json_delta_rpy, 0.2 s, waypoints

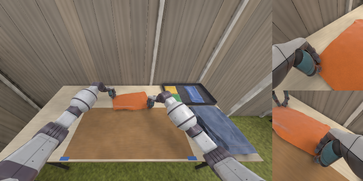R 687 -133 826, -12 18 -98, 97 25 -7, 10, tips 21 43 153, 30 73 155, 6 73 154. L 822 250 825, -11 -19 -98, -98 21 7, 9, tips 21 -43 153, 30 -73 155, 6 -73 154. Base. Head 0 42. Camera 119 0 1550, 74 0 -67, 0 -100 0

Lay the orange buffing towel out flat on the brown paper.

{"right": {"position": {"x": 0.1, "y": 0.2, "z": -0.8}, "rotation": {"roll": 0.0, "pitch": 0.1, "yaw": 0.0}, "thumb": {"thumb_x": 0.0, "thumb_y": 0.1, "thumb_z": 0.0}, "index": {"index_x": 0.0, "index_y": 0.1, "index_z": 0.0}, "middle": {"middle_x": 0.1, "middle_y": 0.8, "middle_z": 0.5}}, "left": {"position": {"x": 7.5, "y": -3.0, "z": -1.9}, "rotation": {"roll": 0.0, "pitch": 0.1, "yaw": 0.0}, "thumb": {"thumb_x": 0.0, "thumb_y": 0.2, "thumb_z": 0.0}, "index": {"index_x": 0.0, "index_y": -0.2, "index_z": 0.1}, "middle": {"middle_x": -0.1, "middle_y": -1.0, "middle_z": 1.2}}, "head": {"pan": 0.0, "tilt": -0.1}}
